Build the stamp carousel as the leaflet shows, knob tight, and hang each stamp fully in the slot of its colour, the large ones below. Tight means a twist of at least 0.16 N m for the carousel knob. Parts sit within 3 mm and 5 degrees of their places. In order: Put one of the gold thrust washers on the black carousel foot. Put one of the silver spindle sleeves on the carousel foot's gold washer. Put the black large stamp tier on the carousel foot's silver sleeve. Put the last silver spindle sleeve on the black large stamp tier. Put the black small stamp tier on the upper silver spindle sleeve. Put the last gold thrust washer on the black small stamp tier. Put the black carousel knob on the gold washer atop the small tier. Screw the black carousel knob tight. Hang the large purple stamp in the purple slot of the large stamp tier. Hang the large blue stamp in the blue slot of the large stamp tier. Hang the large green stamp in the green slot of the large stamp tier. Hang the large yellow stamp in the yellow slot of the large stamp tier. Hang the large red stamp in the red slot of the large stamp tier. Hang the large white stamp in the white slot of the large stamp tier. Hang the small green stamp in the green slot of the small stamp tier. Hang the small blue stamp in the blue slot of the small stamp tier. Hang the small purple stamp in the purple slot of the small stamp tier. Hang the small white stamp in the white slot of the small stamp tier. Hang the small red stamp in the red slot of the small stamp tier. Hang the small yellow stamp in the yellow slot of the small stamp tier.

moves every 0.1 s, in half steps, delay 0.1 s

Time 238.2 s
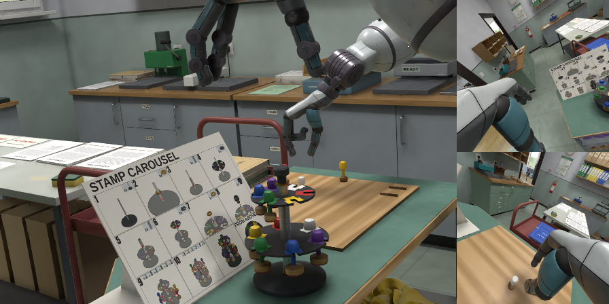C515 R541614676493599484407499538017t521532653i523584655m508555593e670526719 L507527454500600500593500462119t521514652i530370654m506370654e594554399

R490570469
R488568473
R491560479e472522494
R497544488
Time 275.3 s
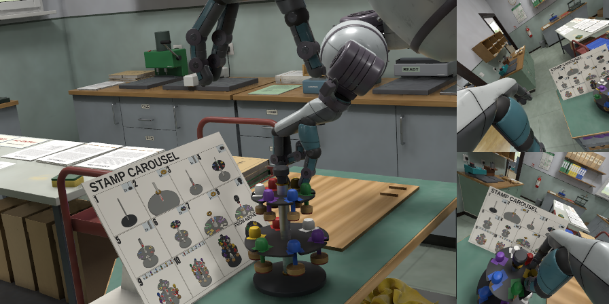C515 R524597556489599487422500563013t522535653i524580655m509556579e583538656 L507527454500600500593500462119t521514652i530370654m506370654e594554399

R524468530t499494500i499505500m500500507
R539452549t499499500m500500507e528470552
R552444564t500502500m500499506e539464567
R565440579t500502500i500499500m500500503e552462582
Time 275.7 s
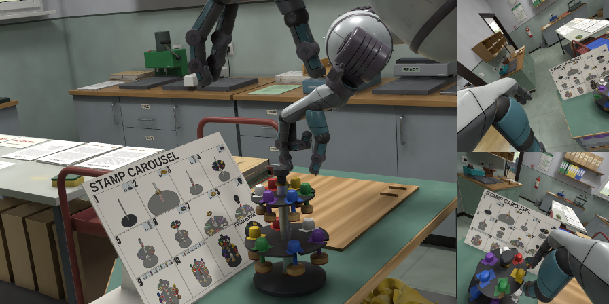C515 R530590563488598487422499563024t522527653i522588655m509556588e586535662 L507527454500600500593500462119t521514652i530370654m506370654e594554399

R570442585m500500502e562468587
R561450576m500500502e559472574
R546462557e546476555
R526480530
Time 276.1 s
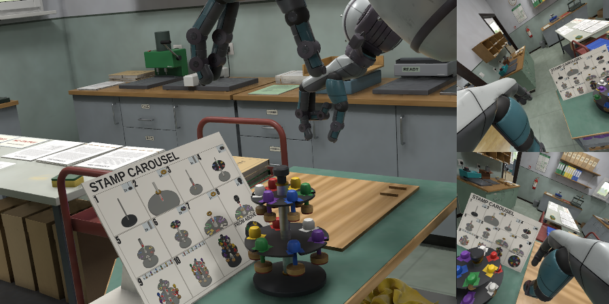C515 R543579579488598486422499563022t522529653i522587655m509555592e598528678 L507527454500600500593500462119t521514652i530370654m506370654e594554399

hold
hold
hold
hold
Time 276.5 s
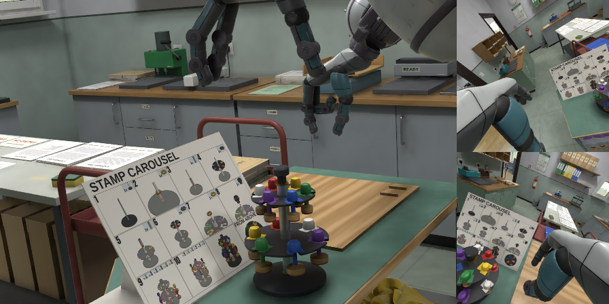C515 R545577581489598487422500563021t522529653i522587655m509555593e601526682 L507527454500600500593500462119t521514652i530370654m506370654e594554399

R500500502
hold
hold
hold
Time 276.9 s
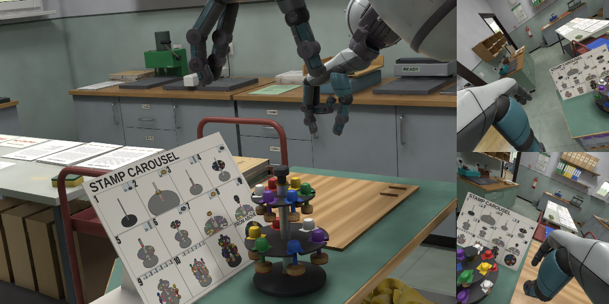C515 R545577581489598487423500563021t522529653i522587655m509555593e601526682 L507527454500600500593500462119t521514652i530370654m506370654e594554399

hold
hold
hold
hold
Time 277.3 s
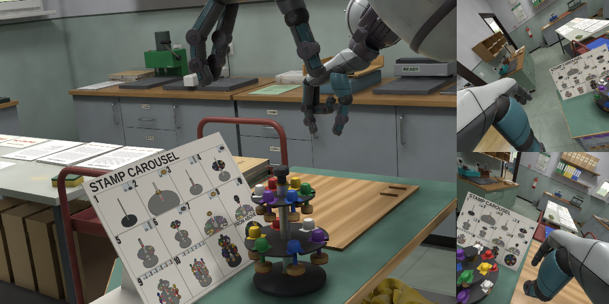C515 R544577581489599487423500563021t522529653i522587655m509555593e601526682 L507527454500600500593500462119t521514652i530370654m506370654e594554399

hold
hold
hold
